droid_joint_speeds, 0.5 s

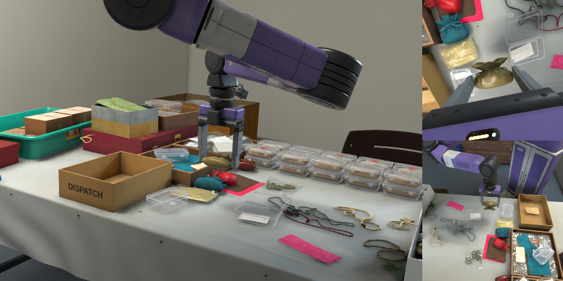R joints 13 71 -100 128 -111 94 72, 552 278 143, 0 0 -100, 70 -71 0, 87. Torso joints 457. Camera 212 -855 474, 26 94 -23, 97 -26 5

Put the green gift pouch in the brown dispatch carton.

[-0.65, -0.06, 0.15, -0.19, 0.01, 0.08, 0.41, 0.24, 0.000]
